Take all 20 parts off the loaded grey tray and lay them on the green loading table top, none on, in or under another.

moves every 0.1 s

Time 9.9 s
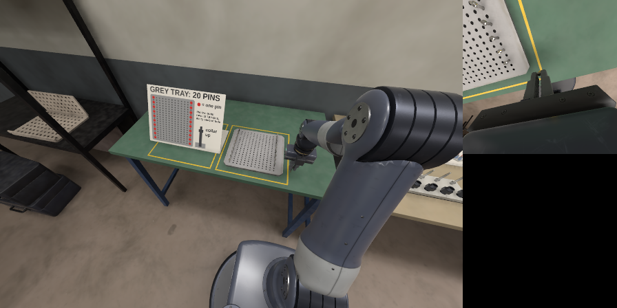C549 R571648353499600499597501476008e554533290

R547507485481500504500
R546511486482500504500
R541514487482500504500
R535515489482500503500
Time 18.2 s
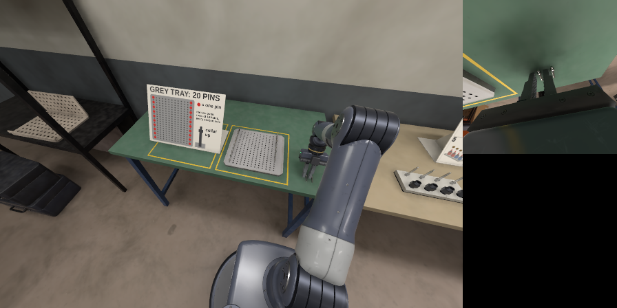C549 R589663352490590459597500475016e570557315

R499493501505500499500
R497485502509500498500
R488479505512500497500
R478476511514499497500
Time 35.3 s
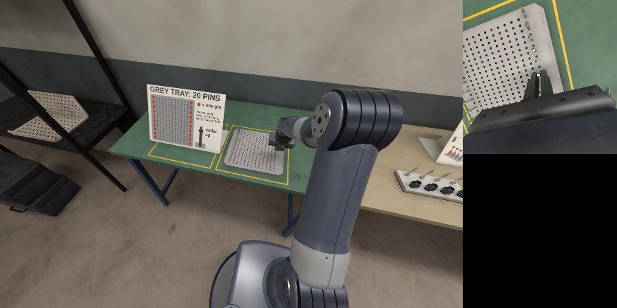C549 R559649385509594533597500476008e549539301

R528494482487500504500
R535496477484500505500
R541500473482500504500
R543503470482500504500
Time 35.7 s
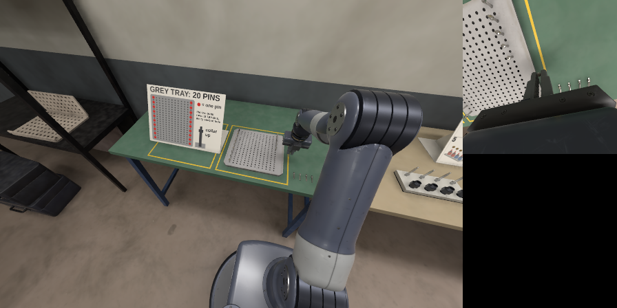C549 R574648375503599511597500476008e556541302

R543507469481500504500
R542509470481500504500
R538513473481500504500
R532515478482500504500
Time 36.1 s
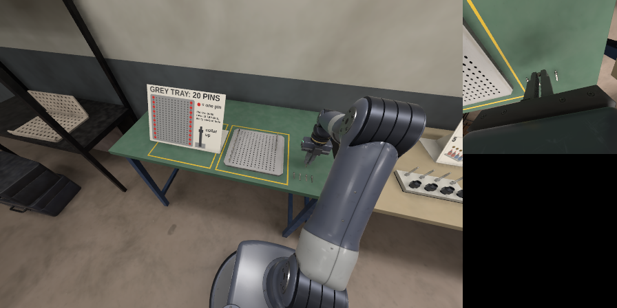C549 R592652363495598483597500476008e568548307

R521516487486500503500
R513516494489500502500
R507514503494500501500
R504512509
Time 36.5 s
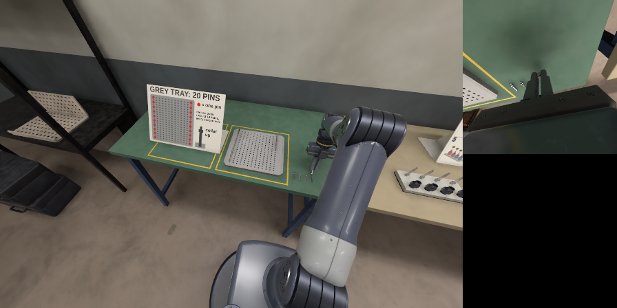C549 R599659360491594467597500476008e574558315

R502511510
R502510507
R501506503
R500502501
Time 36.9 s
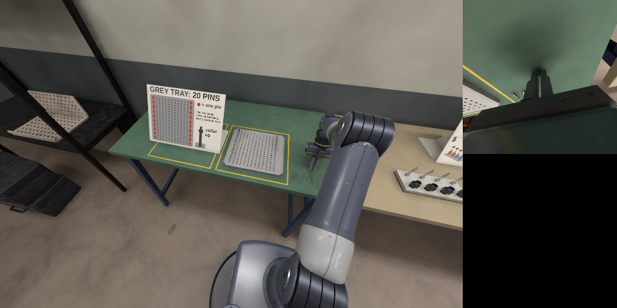C549 R600663363491594466597500476008e575563318

hold
hold
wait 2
R500500499500500500509
hold
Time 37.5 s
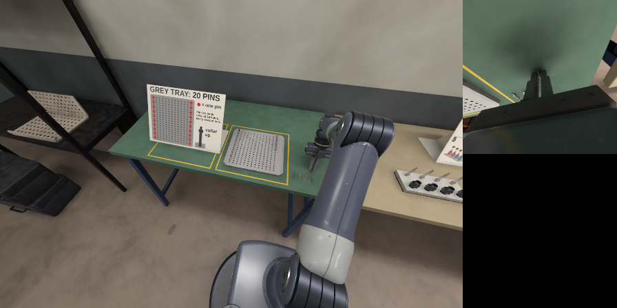C549 R600663364492594466597500476012e575563318

hold
hold
R500496499503500499500
R498488500507500498500
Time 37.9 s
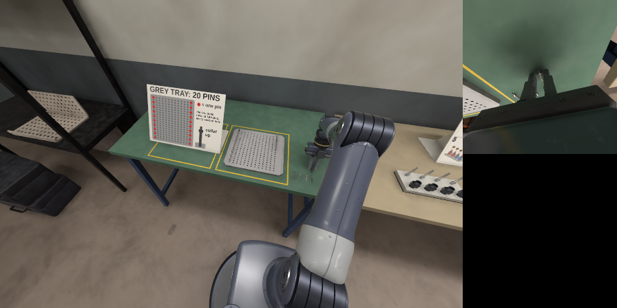C549 R599663364492594468597500476017e575562317

R490480506511500498500
R479476515513500497500
R469477523515500496500
R462482527516500496500
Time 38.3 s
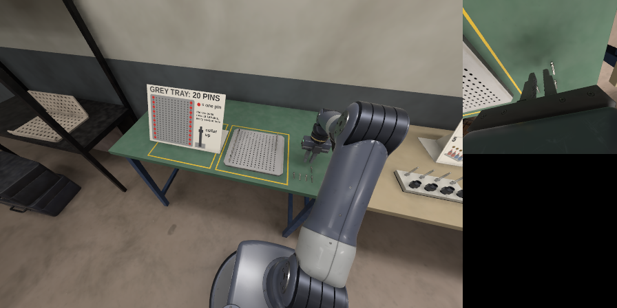C549 R591654370497599487597500476017e567551311

R457486529516500496500
R456491530515500497500
R457496528515500497500
R459499527516500497500
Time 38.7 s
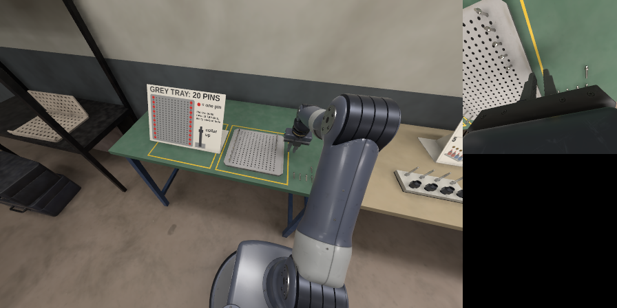C549 R572650384503599510597500476017e556546308

R465501523516499496500
R475504517516500496500
R484505510514500497500
R493503504509500499500
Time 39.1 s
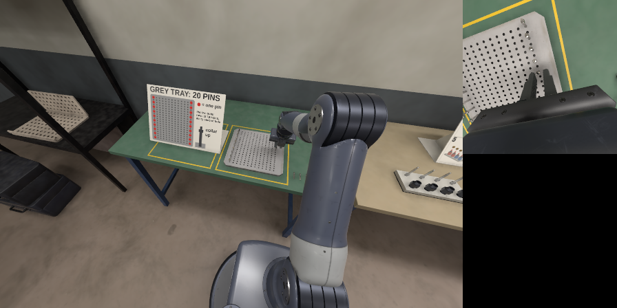C549 R560651392508594532597499476017e549544307

R498501501505500500500
R500500499
hold
hold
hold
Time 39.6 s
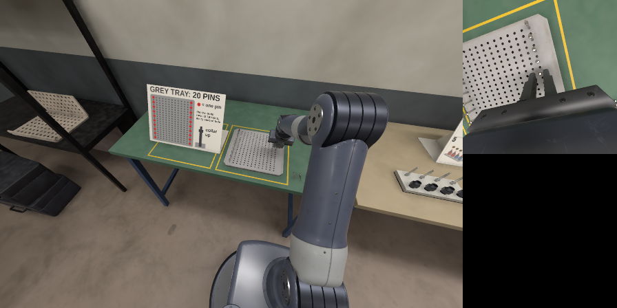C549 R560652392509593536597500476017e549543306

R501506498
R500513498
R500512499
R500508499
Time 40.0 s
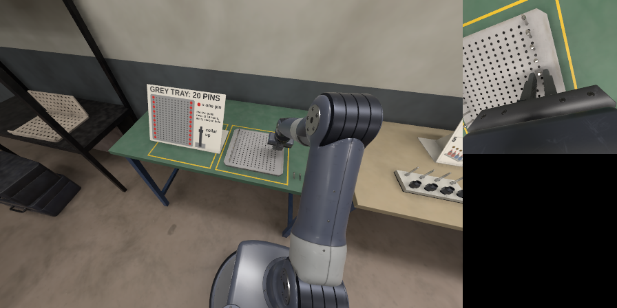C549 R560656392508593536597500476017e549545308

R501503499
hold
hold
R500499499500500499491
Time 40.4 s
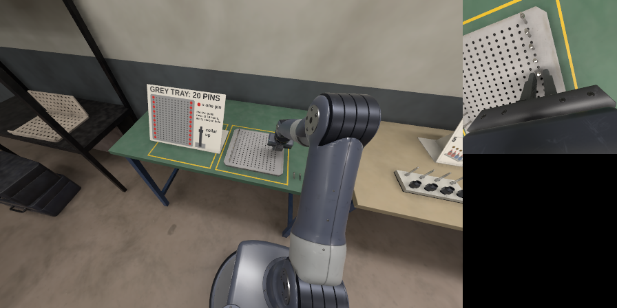C549 R560657392508593536597500476017e549545309

hold
hold
R501499499500500501497
hold
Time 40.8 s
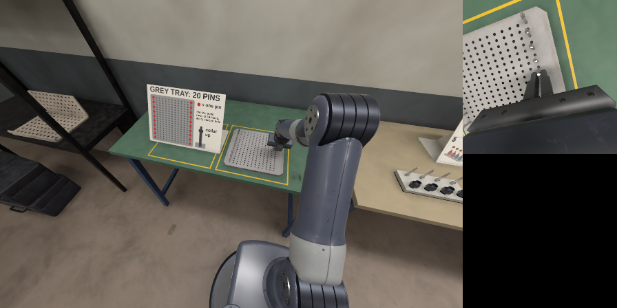C549 R560657392509593536597500476008e549545309

hold
R500498499
R500494499
R500489499
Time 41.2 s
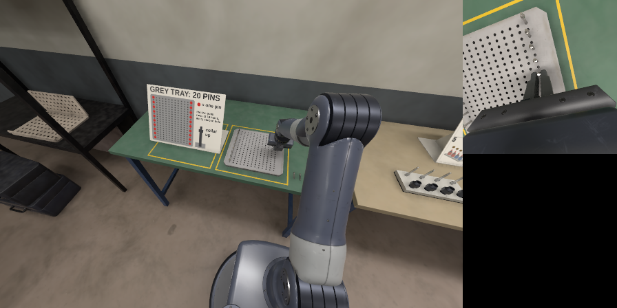C549 R560656392509593536597500476008e549545308

R500483499
R499481499
R500488499
R500495499
